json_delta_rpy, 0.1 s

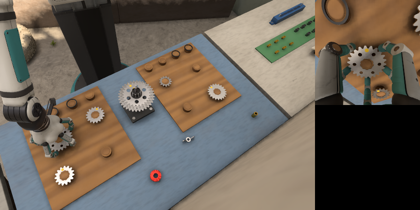R 597 -216 23, 0 0 -100, 96 28 0, 93, tips 0 -58 147, 52 -17 146, 31 42 147, -31 43 146, -52 -17 146. Base. Camera 942 21 770, -43 20 -88, 33 94 5

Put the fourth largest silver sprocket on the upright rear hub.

{"arm": {"position": {"x": -0.1, "y": 1.9, "z": 8.0}, "grip": 0.49}}
